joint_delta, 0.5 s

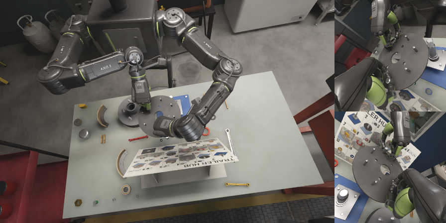R joints 100 -1 -89 114 64 -98 107, 354 110 1079, 0 2 -100, 99 11 0, 0, tips 17 39 106, 19 55 108, 6 45 62, -10 43 56, -22 42 51. L joints 81 44 -66 81 116 -96 -72, 476 199 1081, 1 0 -100, 39 92 0, 2, tips 18 -34 107, 19 -57 109, 6 -45 62, -10 -43 56, -22 -42 51. Torso joints 474. Base. Camera 685 286 1761, -39 -13 -91, -6 99 -11

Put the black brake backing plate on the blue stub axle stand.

R499502500496500503494500t503515491i504484488r500500500l500500500 L501496498495499500501498t503484490i503516488m500500500r500500500l500500500 B414618368
